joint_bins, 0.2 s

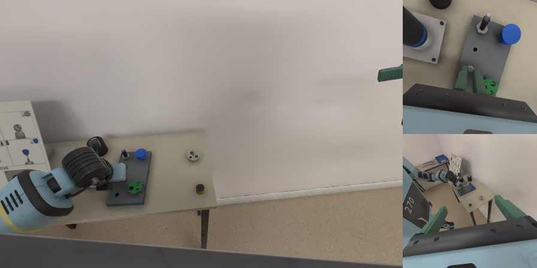R joints 62 87 -34 116 -35 62 -52, 365 -284 434, 24 88 -41, 97 -24 4, 110. L joints 23 48 -32 122 -150 89 55, 403 307 48, 39 9 -92, 20 -98 -1, 13. Torso joints 514. Base. Head 4 46. Camera 97 6 600, 69 5 -72, 7 -100 0

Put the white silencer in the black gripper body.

128 128 128 128 128 128 128 255 130 129 129 131 131 132 128 0 128 128 128 128 128 128
